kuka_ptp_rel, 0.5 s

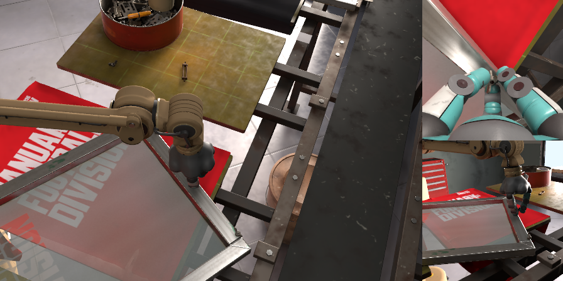R joints 24 83 94 0 84 28, 783 -328 58, 10 -4 -99, 61 -78 10, 13, tips 0 -15 121, 15 9 123, -16 9 123. Torso joints 228. Camera 542 -850 1001, 27 52 -81, 92 -39 6

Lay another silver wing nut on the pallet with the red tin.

PTP_REL {A1 0.09, A2 -0.10, A3 -0.02, A4 0.25, A5 0.10, A6 -52.79}
GRIP(0.0)
SET_thumb({thumb_x 0.0, thumb_y 7.3, thumb_z -5.3})
SET_index({index_x -8.7, index_y -4.3, index_z -5.3})
SET_middle({middle_x 9.0, middle_y -5.6, middle_z -5.4})
